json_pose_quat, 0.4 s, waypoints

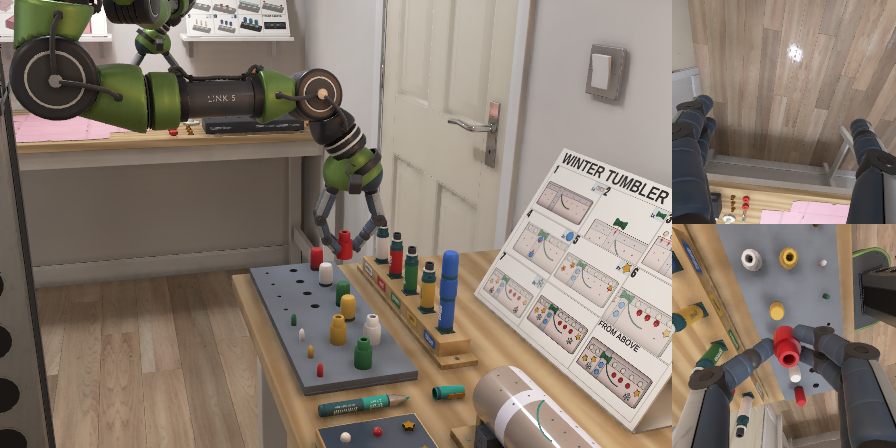R 412 -231 131, -6 1 -100, -97 25 6, 16, tips 0 -16 145, 12 17 146, -12 17 146. L 254 741 238, 0 0 -100, -100 0 0, 126, tips 0 75 145, 12 -74 147, -12 -74 147. Base. Camera 22 -1178 519, 34 88 -33, 93 -36 2
{"right": {"position": [0.412, -0.231, 0.131], "rotation": [0.020, 0.614, -0.789, -0.023], "gripper": 0.016, "thumb": [0.000, -0.016, 0.145], "index": [0.012, 0.017, 0.146], "middle": [-0.012, 0.017, 0.146]}, "left": {"position": [0.254, 0.741, 0.238], "rotation": [0.002, 0.707, -0.707, 0.000], "gripper": 0.126, "thumb": [0.000, 0.075, 0.145], "index": [0.012, -0.074, 0.147], "middle": [-0.012, -0.074, 0.147]}, "base": [0.000, 0.000, 0.000]}

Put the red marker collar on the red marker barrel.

{"right": {"position": [0.509, -0.167, 0.144], "rotation": [0.026, 0.674, -0.738, -0.030], "gripper": 0.001, "thumb": [0.000, -0.005, 0.140], "index": [0.012, 0.007, 0.142], "middle": [-0.012, 0.008, 0.144]}, "left": {"position": [0.253, 0.741, 0.238], "rotation": [0.001, 0.707, -0.707, -0.001]}}
